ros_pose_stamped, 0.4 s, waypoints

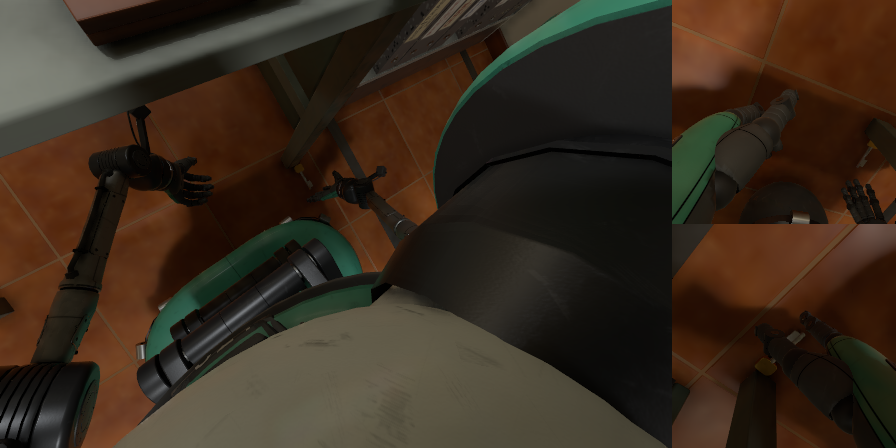R 294 -355 118, 90 8 -44, -44 6 -90, 51, tips 70 84 90, 34 145 94, 5 156 99, -23 146 96, -47 121 86. L 385 -91 253, -49 -76 -42, -23 -36 91, 0, tips 65 -96 79, 23 -80 105, 5 -84 111, -13 -79 106, -32 -69 91. Base. Head -40 62. Camera 246 -42 949, -14 -30 -94, -55 -77 33
right_pose: {position: {x: 0.2941, y: -0.3548, z: 0.1181}, orientation: {x: -0.596, y: 0.603, z: -0.338, w: 0.409}}
right_gripper: {position: 0.0514}
right_thumb: {thumb_x: 0.0699, thumb_y: 0.0845, thumb_z: 0.0896}
right_index: {index_x: 0.0342, index_y: 0.1455, index_z: 0.0941}
right_middle: {middle_x: 0.0054, middle_y: 0.1562, middle_z: 0.0989}
right_ring: {ring_x: -0.0226, ring_y: 0.1462, ring_z: 0.0959}
right_little: {little_x: -0.0475, little_y: 0.1211, little_z: 0.0858}
left_pose: {position: {x: 0.3855, y: -0.0906, z: 0.2528}, orientation: {x: 0.810, y: -0.237, z: -0.153, w: 0.514}}
left_gripper: {position: 0.0000}
left_thumb: {thumb_x: 0.0647, thumb_y: -0.0958, thumb_z: 0.0795}
left_index: {index_x: 0.0233, index_y: -0.0801, index_z: 0.1048}
left_middle: {middle_x: 0.0046, middle_y: -0.0845, middle_z: 0.1113}
left_ring: {ring_x: -0.0133, ring_y: -0.0785, ring_z: 0.1059}
left_little: {little_x: -0.0318, little_y: -0.0685, little_z: 0.0912}
base: {forward: 0.0000, left: 0.0000, turn_left: 0.000}
head: {pan: -0.699, tilt: 1.081}

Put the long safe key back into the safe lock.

right_pose: {position: {x: 0.3028, y: -0.3481, z: 0.1103}, orientation: {x: -0.628, y: 0.590, z: -0.313, w: 0.399}}
right_gripper: {position: 0.0487}
right_thumb: {thumb_x: 0.0681, thumb_y: 0.0871, thumb_z: 0.0875}
right_index: {index_x: 0.0344, index_y: 0.1460, index_z: 0.0939}
right_middle: {middle_x: 0.0054, middle_y: 0.1573, middle_z: 0.0975}
right_ring: {ring_x: -0.0230, ring_y: 0.1479, ring_z: 0.0935}
right_little: {little_x: -0.0489, little_y: 0.1241, little_z: 0.0820}
left_index: {index_x: 0.0234, index_y: -0.0800, index_z: 0.1048}
left_middle: {middle_x: 0.0045, middle_y: -0.0846, middle_z: 0.1115}
left_ring: {ring_x: -0.0132, ring_y: -0.0784, ring_z: 0.1059}
left_little: {little_x: -0.0318, little_y: -0.0688, little_z: 0.0917}
base: {forward: 0.0001, left: 0.0001, turn_left: 0.000}
head: {pan: -0.702, tilt: 1.081}
